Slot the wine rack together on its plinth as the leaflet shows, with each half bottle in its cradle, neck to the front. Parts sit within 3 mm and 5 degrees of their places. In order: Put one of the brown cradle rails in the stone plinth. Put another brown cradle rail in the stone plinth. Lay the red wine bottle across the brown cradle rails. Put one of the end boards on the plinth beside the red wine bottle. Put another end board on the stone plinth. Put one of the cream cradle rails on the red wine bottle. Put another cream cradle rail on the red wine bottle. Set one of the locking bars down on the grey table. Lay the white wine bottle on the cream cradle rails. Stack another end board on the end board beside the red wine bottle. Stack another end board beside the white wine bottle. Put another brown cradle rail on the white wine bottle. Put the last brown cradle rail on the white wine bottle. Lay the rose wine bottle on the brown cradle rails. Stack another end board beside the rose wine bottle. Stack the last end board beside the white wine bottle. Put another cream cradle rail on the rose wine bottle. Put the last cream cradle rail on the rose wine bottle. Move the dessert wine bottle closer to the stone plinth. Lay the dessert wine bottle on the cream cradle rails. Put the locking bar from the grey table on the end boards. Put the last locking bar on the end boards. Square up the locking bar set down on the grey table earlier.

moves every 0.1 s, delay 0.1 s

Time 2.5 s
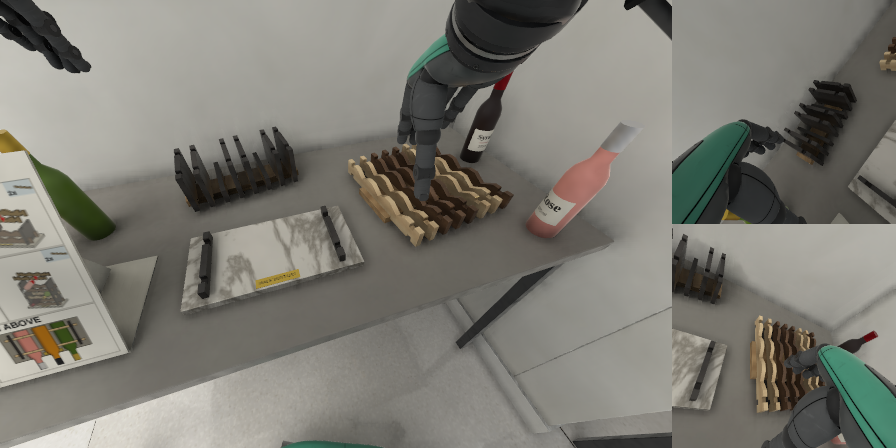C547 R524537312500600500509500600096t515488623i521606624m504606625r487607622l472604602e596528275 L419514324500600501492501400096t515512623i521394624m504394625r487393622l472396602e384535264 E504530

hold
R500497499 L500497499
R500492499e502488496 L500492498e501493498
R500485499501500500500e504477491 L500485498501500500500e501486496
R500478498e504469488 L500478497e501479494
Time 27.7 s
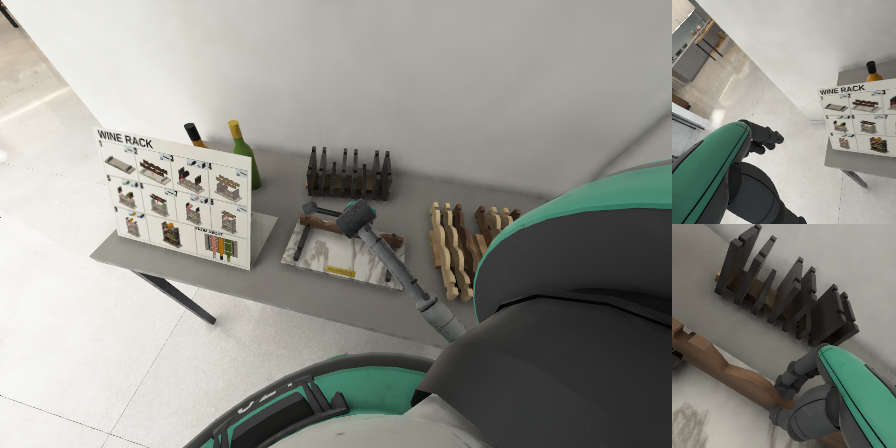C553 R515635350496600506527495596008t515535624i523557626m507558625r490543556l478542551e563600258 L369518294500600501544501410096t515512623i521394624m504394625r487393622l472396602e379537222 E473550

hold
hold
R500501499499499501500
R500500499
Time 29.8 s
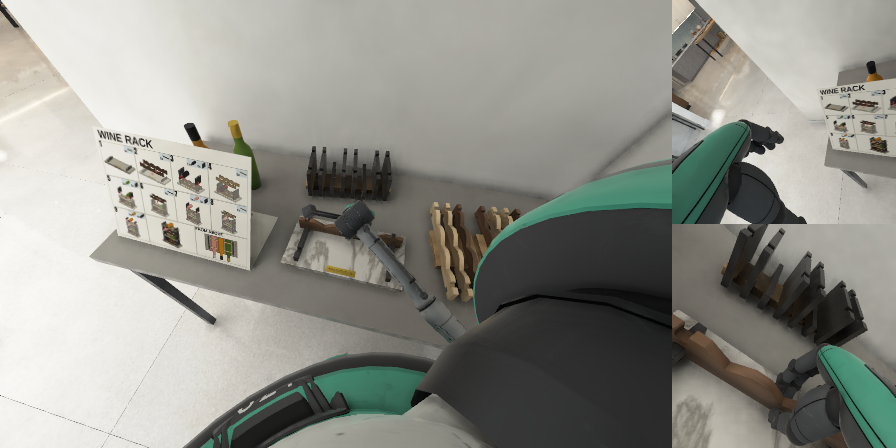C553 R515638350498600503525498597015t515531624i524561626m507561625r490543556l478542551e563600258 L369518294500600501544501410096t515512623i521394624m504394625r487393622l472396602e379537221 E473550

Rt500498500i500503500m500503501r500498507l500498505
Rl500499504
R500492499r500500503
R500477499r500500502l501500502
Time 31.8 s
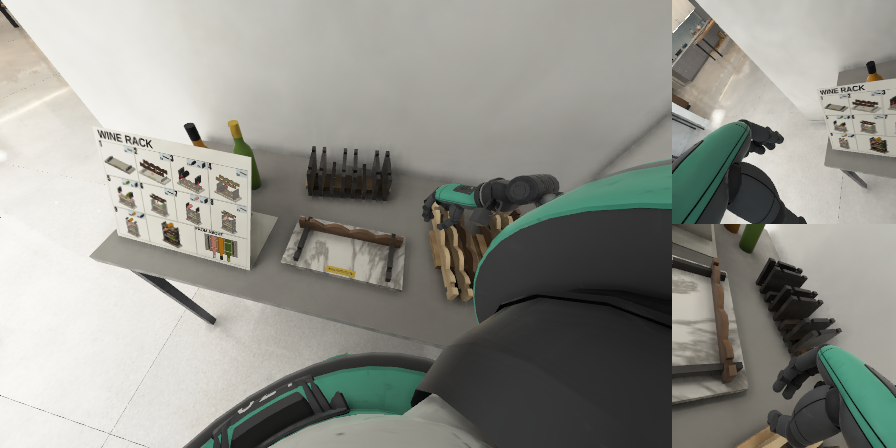C553 R569615342497600503440496580020t515529624i524564625m507564625r490541566l479539559e608570243 L369518294500600501544501410096t515512623i521394624m504394625r487393622l472396602e379537221 E473550

R538505495500481500500
R538508495501480501500
R538510495501480501500
R539511495501481500500
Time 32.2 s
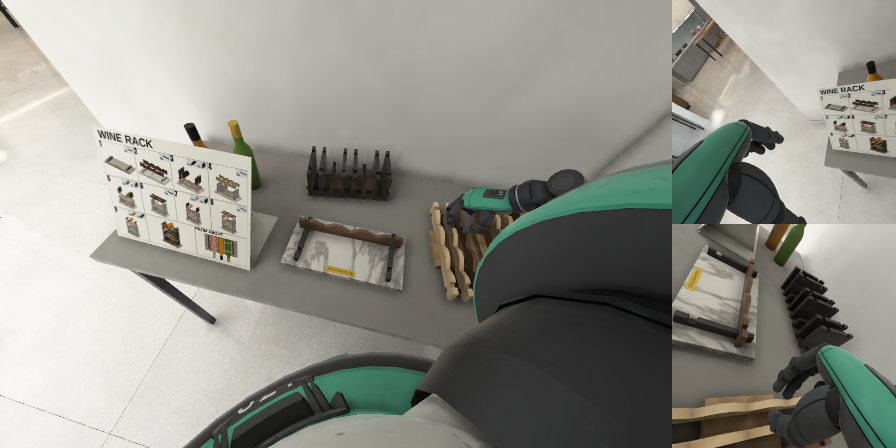C553 R585618340496600503420495560020t515529624i524564625m507564625r490541566l479539559e611567244 L369518294500600501544501410096t515512623i521394624m504394625r487393622l472396602e379537221 E473550

R539511496501481500500
R539512495500481500500
R539512495500481499500
R539512495500481499500
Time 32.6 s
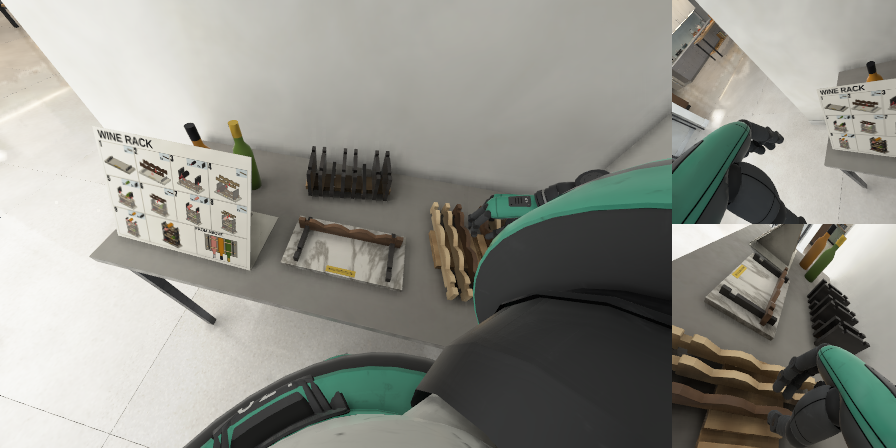C553 R602623338495600502407495536020t515529624i524564625m507564625r490541566l479539559e612566250 L369518294500600501544501410096t515512623i521394624m504394625r487393622l472396602e379537221 E473550

R536511496501482500500
R530509497501485500500
R521506497500489499500
R510503499
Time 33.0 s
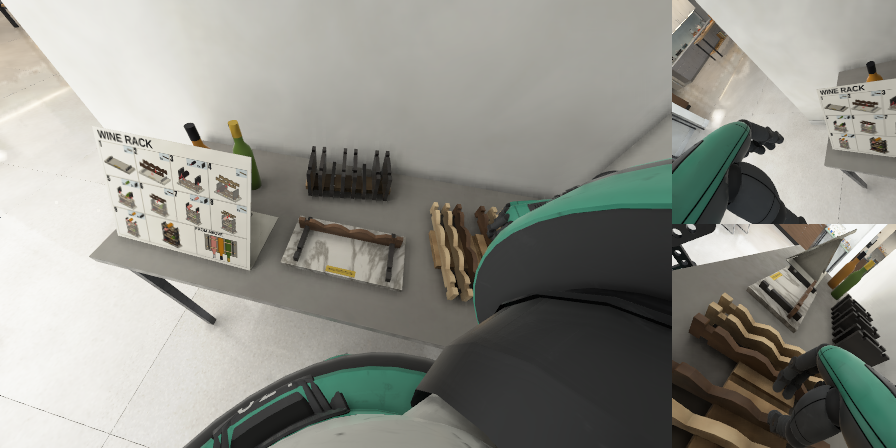C553 R616627336495600502401494513020t515529624i524564625m507564625r490541566l479539559e613564260 L369518294500600501544501410096t515512623i521394624m504394625r487393622l472396602e379537221 E473550

hold
hold
R500499500
hold
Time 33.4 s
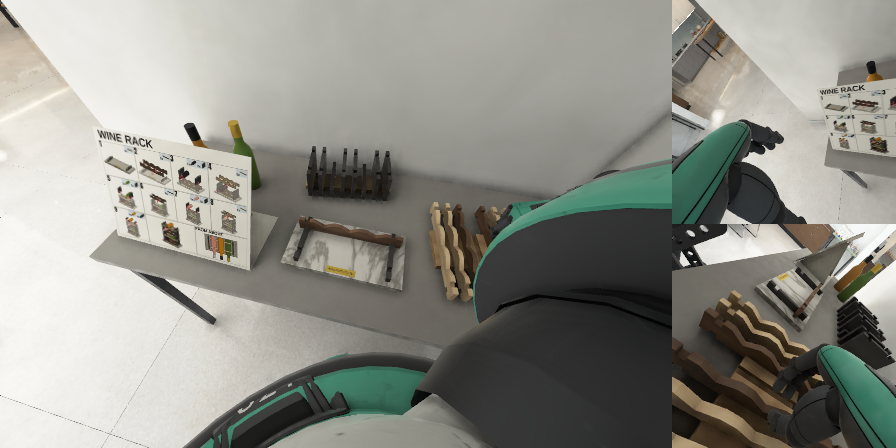C553 R617628336496600501401496510020t515529624i524564625m507564625r490541566l479539559e614563263 L369518294500600501544501410096t515512623i521394624m504394625r487393622l472396602e379537221 E473550

R500501500
R499509500e501499504
R499517501499500501500
R499519500
R499518501
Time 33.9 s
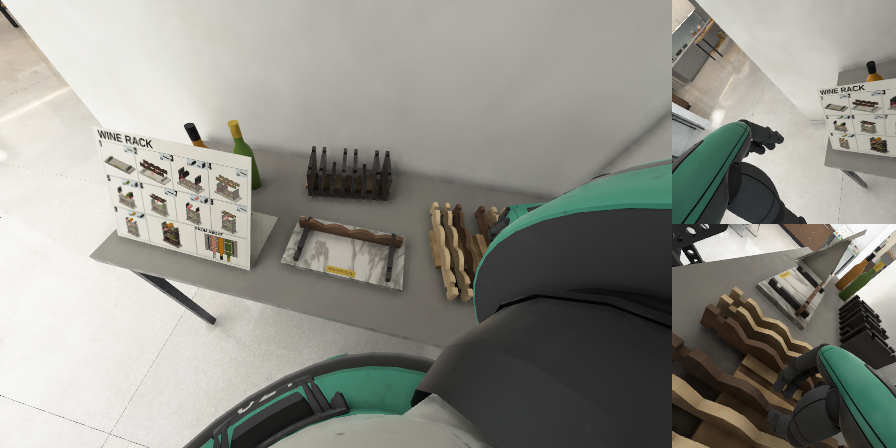C553 R617632336495600501401495510020t515529624i524564625m507564625r490541566l479539559e614563264 L369518294500600501544501410096t515512623i521394624m504394625r487393622l472396602e379537222 E473550

R500514500
R500510500
R500506499
hold
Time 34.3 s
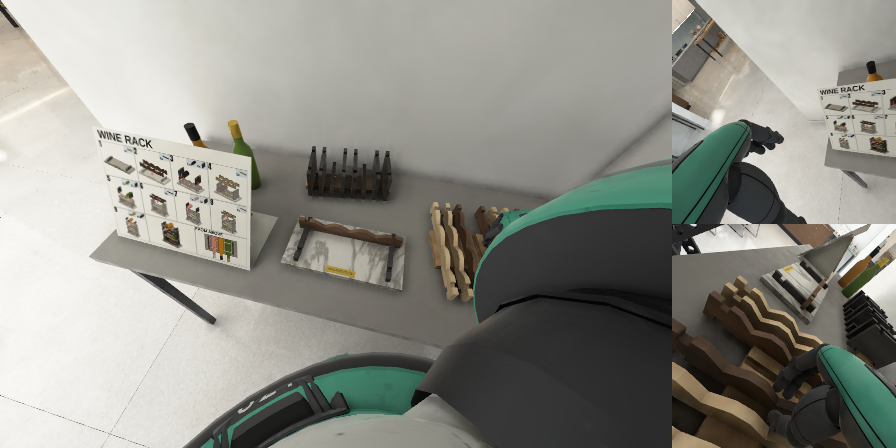C553 R617638336495600500401495511020t515529624i524564625m507564625r490541566l479539559e612565267 L369518294500600501544501410096t515512623i521394624m504394625r487393622l472396602e379537221 E473550

hold
R500500500t500502501i500497500m500497500
Rt500504501i500495500m500495500
Rt500505500i500495500m500495500
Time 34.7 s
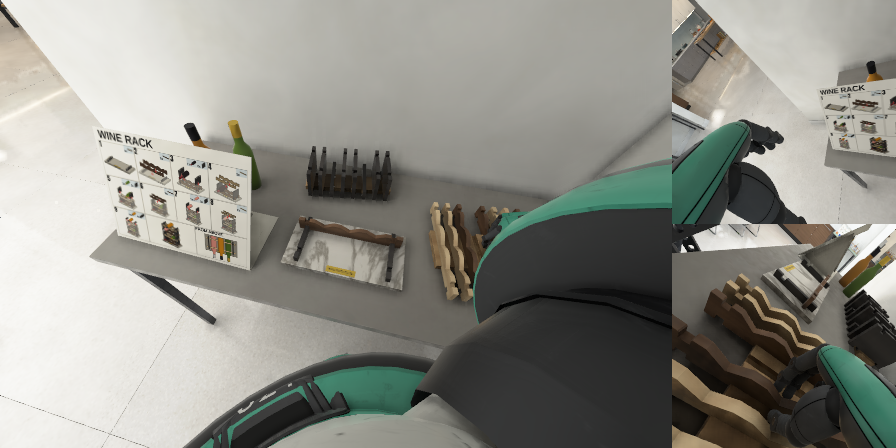C553 R617639336495600500401495510017t515530625i524562626m507562625r490541566l479539559e612565267 L369518294500600501544501410096t515512623i521394624m504394625r487393622l472396602e379537221 E473550

Rt500506500i500494500m500494500
Rt500506500i500494500m500494500
Rt500502499i500498499m500498499
Rt500506497i499497498m499497497
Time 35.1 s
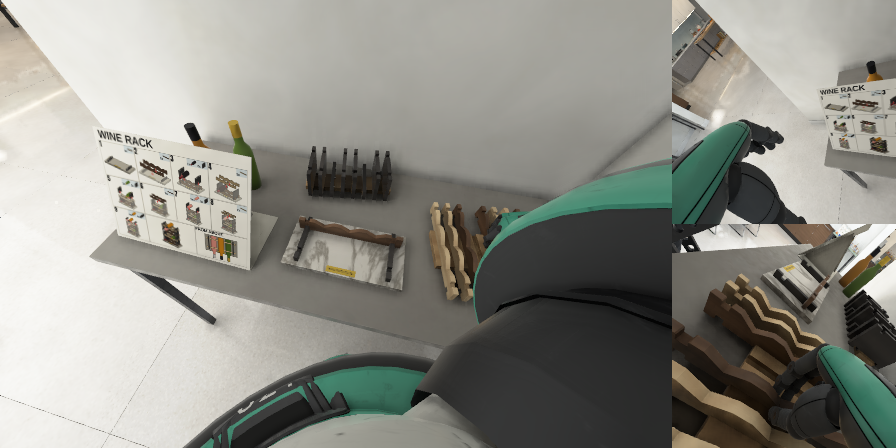C553 R617638336495600500401495511009t515534626i524558626m507558627r490541566l479539559e612565267 L369518294500600501544501410096t515512623i521394624m504394625r487393622l472396602e379537221 E473550

Rt501511496i499496498m499495497r500500497l500500497
R501499500t501513496i499495498l501500497
R501494500r500500497
R500488500i499494498m500494497r500500497l501501498
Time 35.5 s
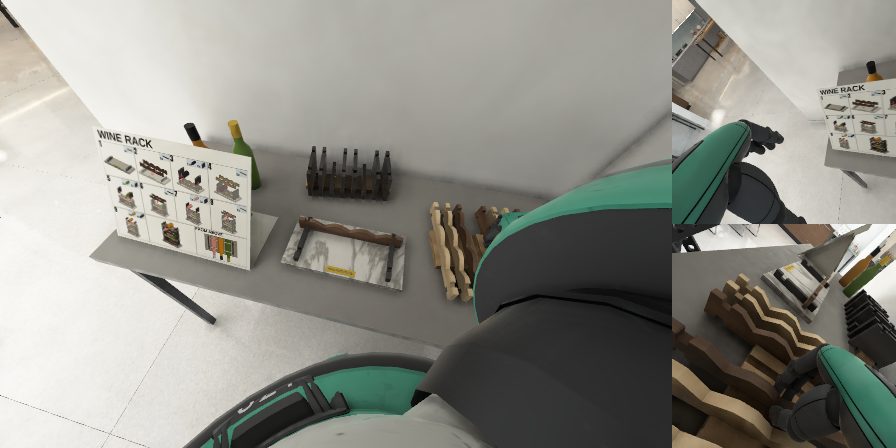C553 R617638336495600500401495511008t515535624i524558625m506558626r490540563l479539557e612565267 L369518294500600501544501410096t515512623i521394624m504394625r487393622l472396602e379537221 E473550

R500480500t501511497l500500498
R500473500r500500497l500500498
R500471500r500500497l500500498
R500474500
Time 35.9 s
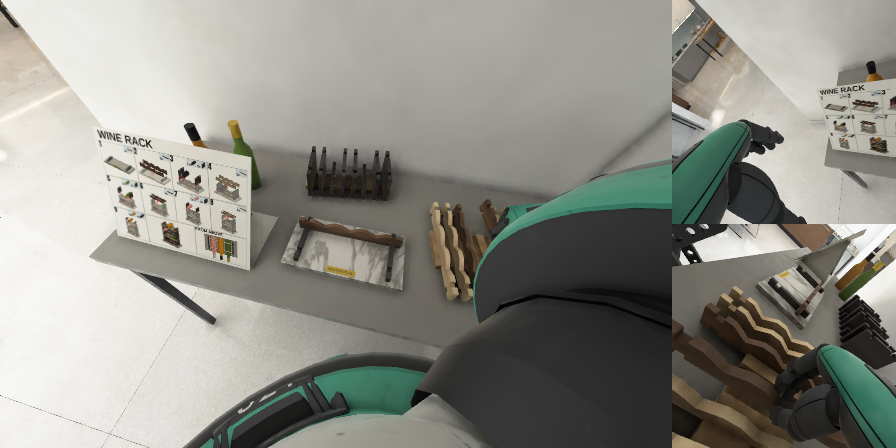C553 R617629336495600501401495511008t515535624i524557625m507558625r490540560l479540554e613563264 L369518294500600501544501410096t515512623i521394624m504394625r487393622l472396602e379537221 E473550

R500484500r500501498l500501498
hold
hold
Rr499501499l500501499
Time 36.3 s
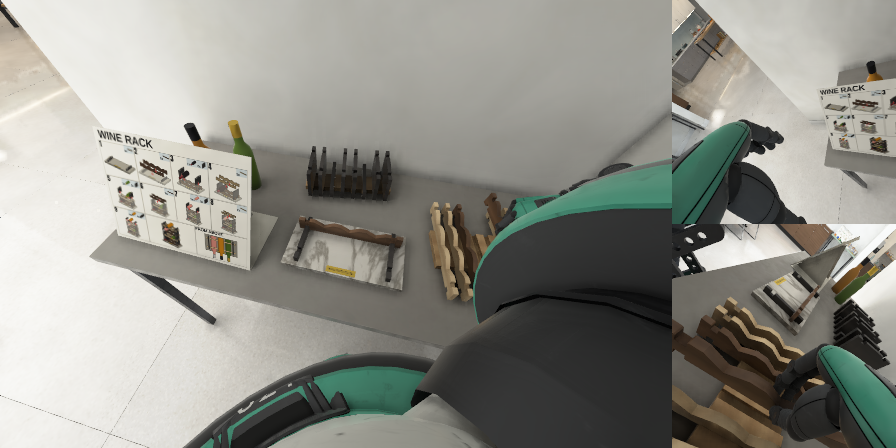C553 R617624336495600500401495511008t515535624i524557625m507558625r490541557l479541552e615561262 L369518294500600501544501410096t515512623i521394624m504394625r487393622l472396602e379537221 E473550

R497499500500501500500
R485498499500506500500
R472497497499513500500r500501499e499506475
R463495496499517499500
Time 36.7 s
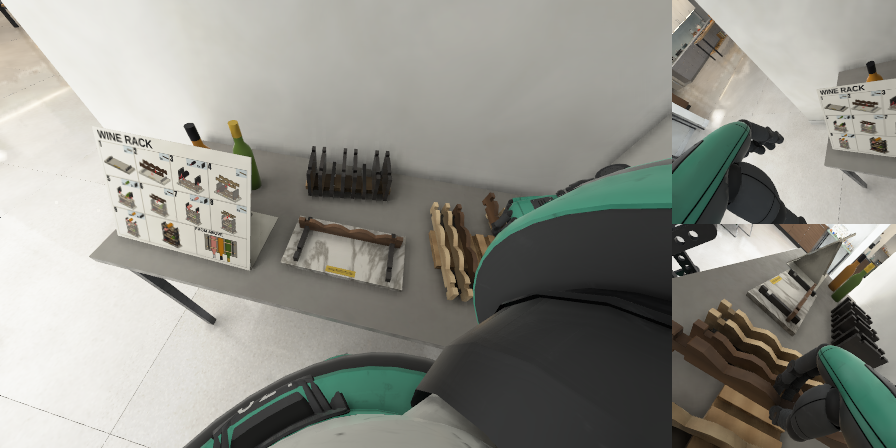C553 R613624336495600501401495516008t515535624i524557625m507558625r490542557l478542551e614562260 L369518294500600501544501410096t515512623i521394624m504394625r487393622l472396602e379537221 E473550

R460494496499518499500
R459493497499519500500
R459494497499519500500
R459495496499519500500
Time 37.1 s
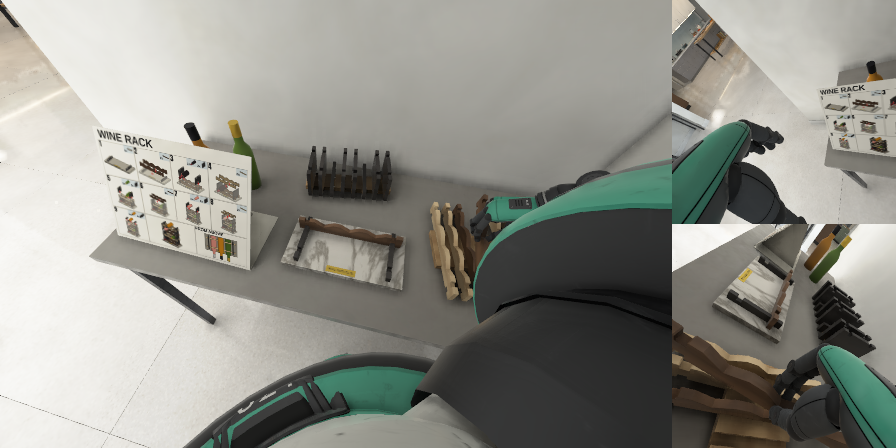C553 R596621335496600500409496542008t515535624i524557625m507558625r490543556l478542551e612565248 L369518294500600501544501410096t515512623i521394624m504394625r487393622l472396602e379537222 E473550

R459495496499519500500
R459495496499519500500e495500481
R459496497499519500500e491507483
R459498496499519500500e484516485
